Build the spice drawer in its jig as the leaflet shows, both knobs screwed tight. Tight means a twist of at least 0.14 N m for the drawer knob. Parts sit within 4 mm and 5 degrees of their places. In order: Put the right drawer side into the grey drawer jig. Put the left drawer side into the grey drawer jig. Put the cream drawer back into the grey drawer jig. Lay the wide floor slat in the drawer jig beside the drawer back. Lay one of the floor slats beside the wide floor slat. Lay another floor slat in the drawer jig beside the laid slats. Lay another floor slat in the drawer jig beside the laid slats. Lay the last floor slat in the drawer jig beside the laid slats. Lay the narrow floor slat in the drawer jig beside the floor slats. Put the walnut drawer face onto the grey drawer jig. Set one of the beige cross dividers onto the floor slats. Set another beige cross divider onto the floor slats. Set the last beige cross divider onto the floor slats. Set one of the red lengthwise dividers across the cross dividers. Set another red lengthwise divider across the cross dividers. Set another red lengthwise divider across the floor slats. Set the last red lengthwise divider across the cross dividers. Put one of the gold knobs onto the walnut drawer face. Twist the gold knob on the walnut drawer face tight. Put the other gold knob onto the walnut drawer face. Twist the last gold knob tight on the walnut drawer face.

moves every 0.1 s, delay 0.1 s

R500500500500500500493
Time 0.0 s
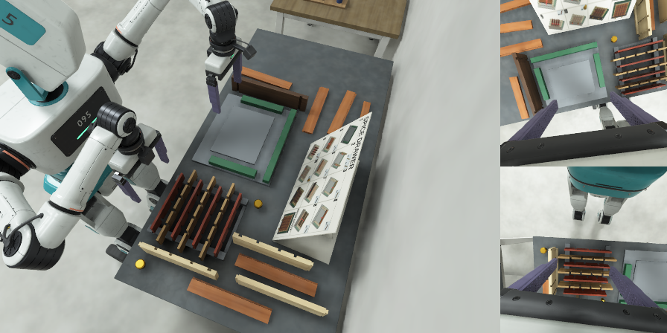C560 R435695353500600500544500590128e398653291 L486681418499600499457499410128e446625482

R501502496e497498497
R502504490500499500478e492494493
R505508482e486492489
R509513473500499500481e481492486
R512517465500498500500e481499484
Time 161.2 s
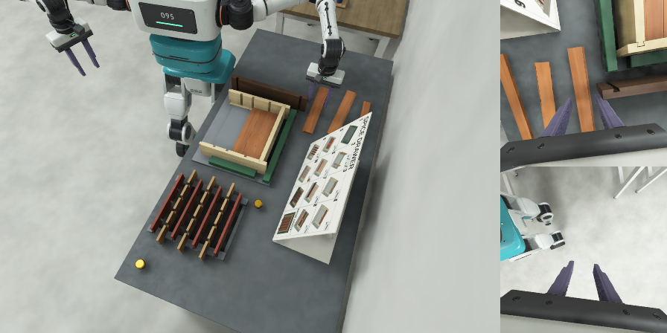C560 R355706472500600500431500427048e303657524 L572743467499600501407499537056e567667540

L500505500
hold
hold
hold
hold
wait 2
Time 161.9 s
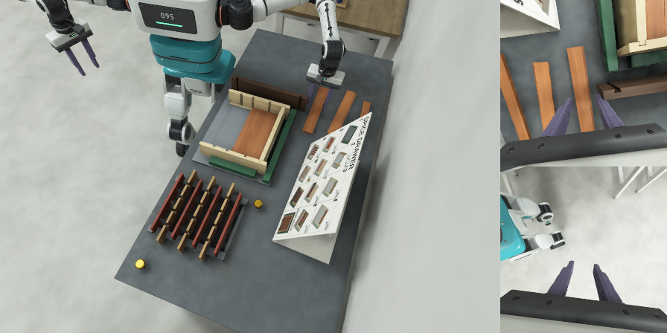C560 R355706472500600500431500427048e303657524 L572743467497600500407498537056e567667541

hold
L501500500
L501497501
L502496504
L503496508
L504498508
L503499506
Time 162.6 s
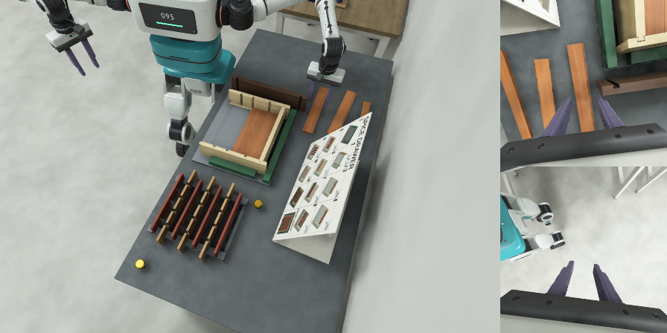C560 R355706472500600500431500427048e303657524 L573742469499600501407499537056e567667542

hold
hold
L500500500
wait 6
L500507499
L500514498
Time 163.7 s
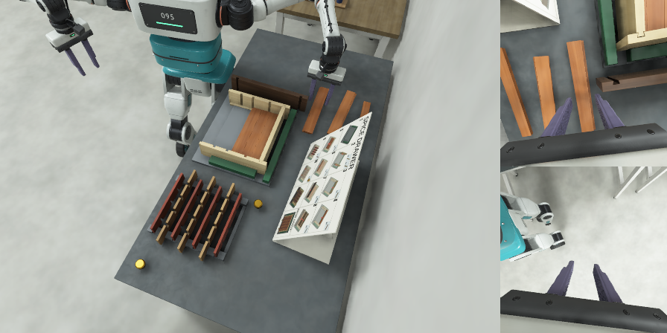C560 R355706472500600500431500427048e303657524 L574742470499600501407499537056e566666544

L500515499
L501513500
L501510500
L500508499
hold
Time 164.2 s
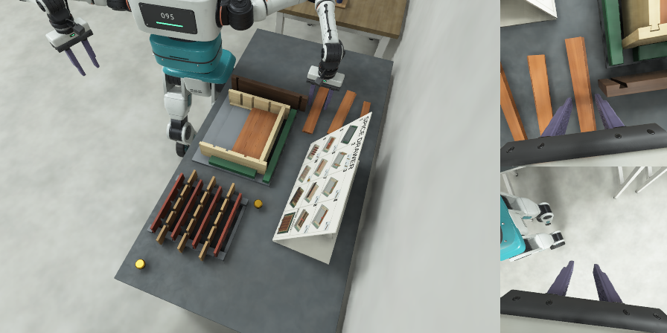C560 R355706472500600500431500427048e303657524 L574749470499600501407499537056e567667542

L500501500
hold
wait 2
L499501500
L499502501
L500503501
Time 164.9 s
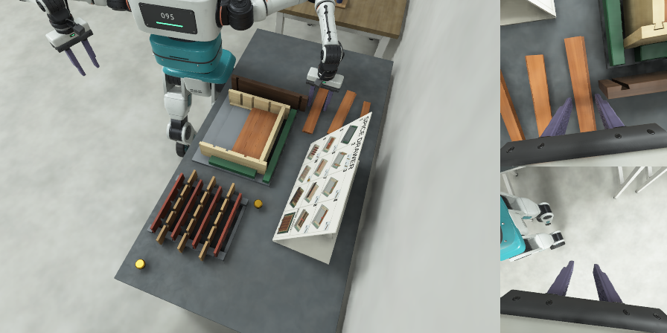C560 R355706472500600500431500427048e303657524 L573750470499600501407499537056e567667542

L500503500
L500502500
L500501500e500504502
L500502500
L500502500
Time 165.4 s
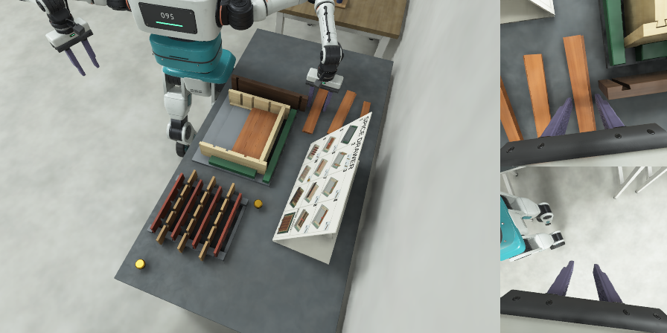C560 R355706472500600500431500427048e303656524 L573751470499600501407499537056e567668542

L500502500
L500502501
hold
L500500500
hold
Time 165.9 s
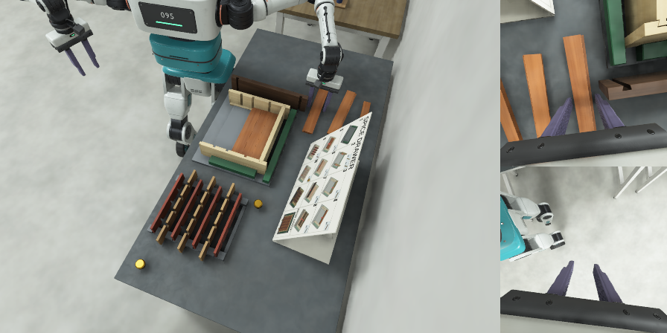C560 R355706472500600500431500427048e303656524 L573751470499600501407499537056e567668542

hold
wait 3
L500500501500500500460
L500500501500500500460
L500500500500500500460
hold
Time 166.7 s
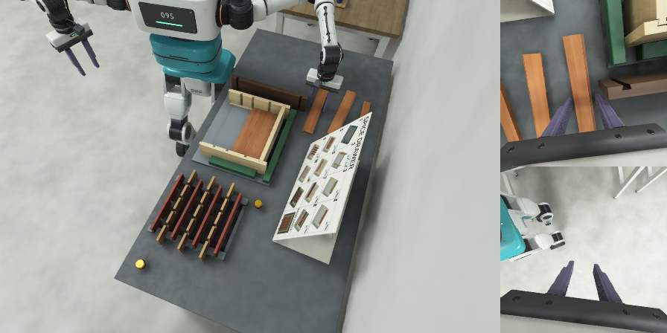C560 R355706472500600500431500427048e303656524 L573751470499600501407499537055e567668542

L500500500500500500460
L500500500500500500490
L500500500500500500490
L500500500500500500490
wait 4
L500493500
L500484499
L500472499
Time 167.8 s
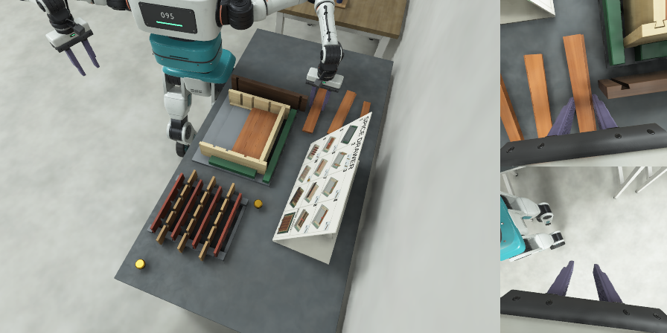C560 R355706472500600500431500427048e303656524 L573749470499600501407499537042e567668542

L499462499
L499455500e499497502
L497453500
L487458496500499499500
L475467491501499498500
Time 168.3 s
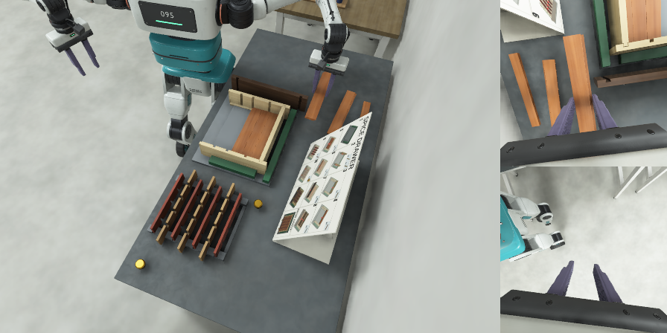C560 R355706472500600500431500427048e303656524 L572727470499600500407499537042e566665544

L464479486501500497500
L457491484501500496500e509499475
L455497484501499496500
L455499483501499496500
L454499482500500496500
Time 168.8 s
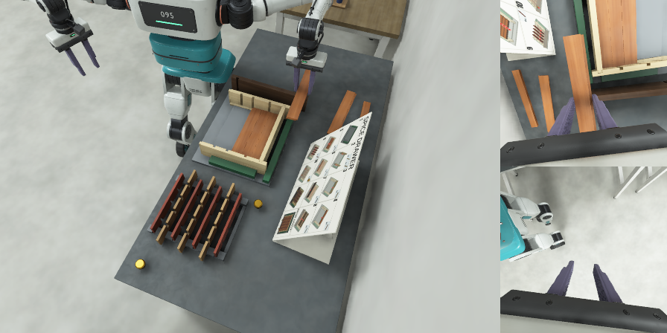C560 R355706472500600500431500427048e303656524 L551719462508600502407506536042e570663533

L454498482500500496500
L455498483501499497500e503513439
L458498485501499497500
L470499489
L482499494500500499500
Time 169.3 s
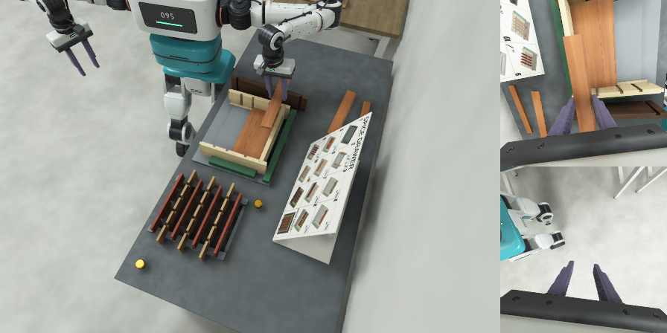C560 R355706471500600500431500427048e303656524 L527718452516599503407514535042e572668498

L489499496500500499500
L490499496500500499500
L489499495
L489499495500500499500
L488500496
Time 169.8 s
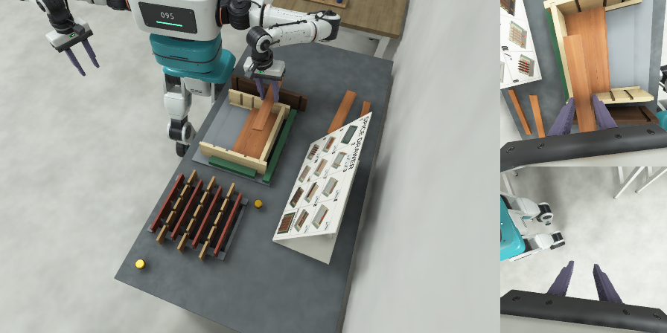C560 R355706472500600500431500427048e303656524 L521718450517598503407515535042e570671490

Re501500500 L488499496500500499500e494498483
L479498492500499498500e487493471
L464497486500499496500e475489452
L457498485501500495500e468484446
L458498485501500496500e467479455
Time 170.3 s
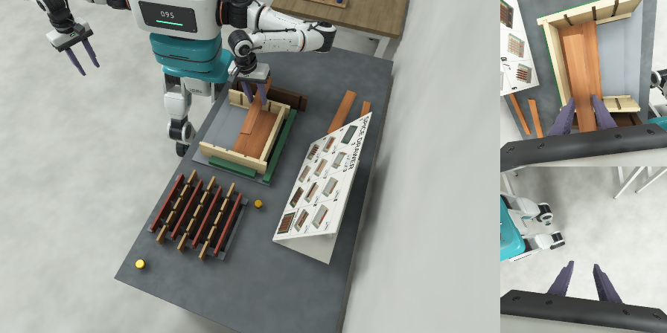C560 R355706472500600500431500427048e303656524 L508717445522597504408520534042e563669474

L463499487500499498500e468476466
L469501488500500498500e471477474
L478506491500500498500e478482483
L487513495e488489492
L494514498
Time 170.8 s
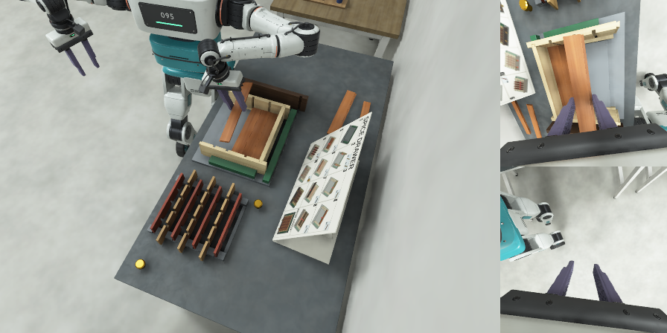C560 R355706472500600500431500427048e303656524 L492719439528596505409525534042e546658455

L499510500
L500506501
hold
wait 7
L500501500
L501502500
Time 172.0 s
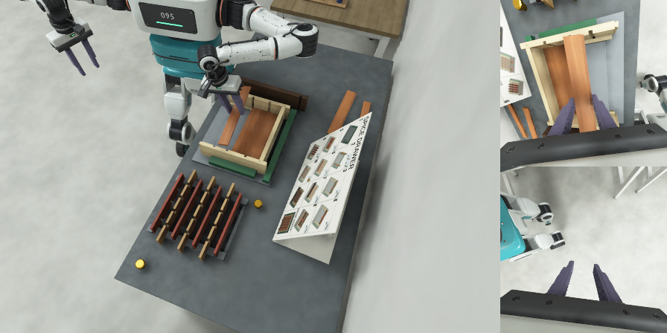C560 R355706472500600500431500427048e303656524 L491723439528596505409524534042e546658455

L501503500
L501504500
L501505501
L500505501
L499505500
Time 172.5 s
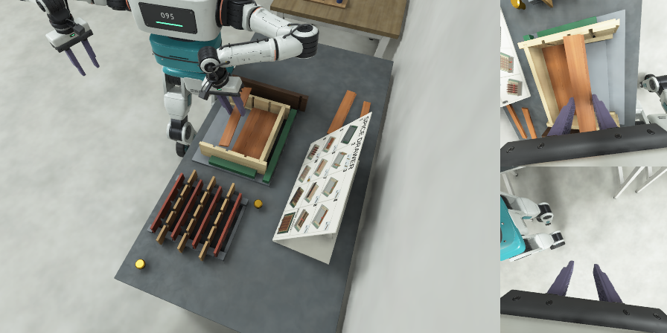C560 R355706472500600500431500427048e303656524 L492725439528596505409524534042e546658455

L499506500
L500506500
L500506500
L500505500
L500505500
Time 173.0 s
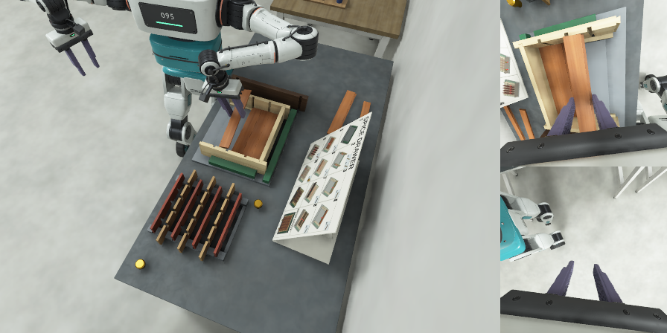C560 R355706472500600500431500427048e303656524 L491728439528596505409524534042e546660454

L500506500
L500506500
L500506500
L500506500
L501505500
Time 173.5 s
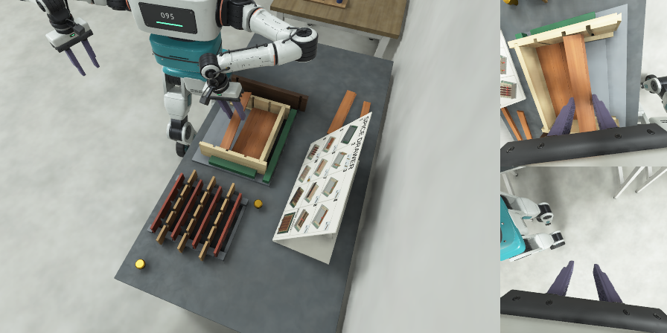C560 R355706472500600500431500427048e303656524 L491731439528596505409524534042e546661454

L501505500
L500506501
L500506501
L500505500
L500505499
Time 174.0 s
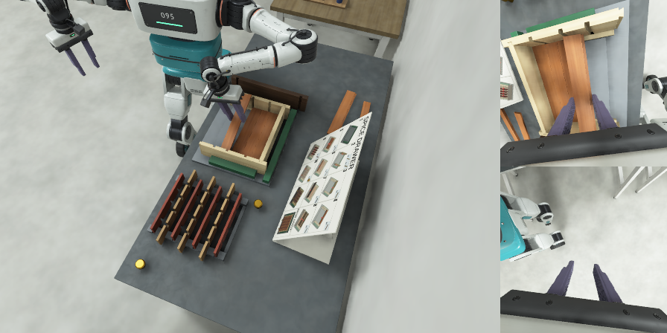C560 R355706472500600500431500427048e303656524 L492734439528596505409524534042e546662454

L500505499
L499505500499500500500e499498499
L499505500498501500500
L500505500498501501500
L500506500498501501500
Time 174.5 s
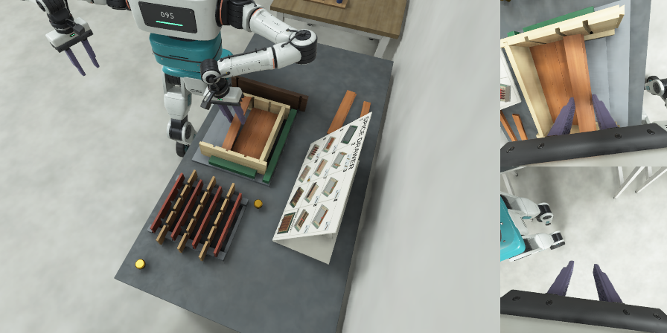C560 R355706472500600500431500427048e303656524 L491737439528596503409525534042e546662453

L500506500497501501500
L500506500497501501500
L500505500497500502500
L500505499497500502500
L500505499497501501500
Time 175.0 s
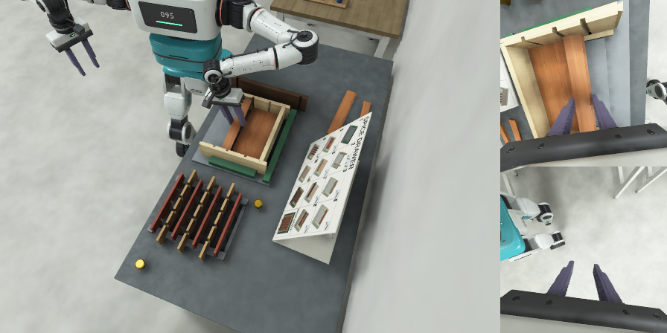C560 R355706472500600500431500427048e303656524 L491740439525597498409524534042e548664455

L500506500497501501500
L499506500497501501500
L500505500498501501500
L500505500
L500504501499500500500
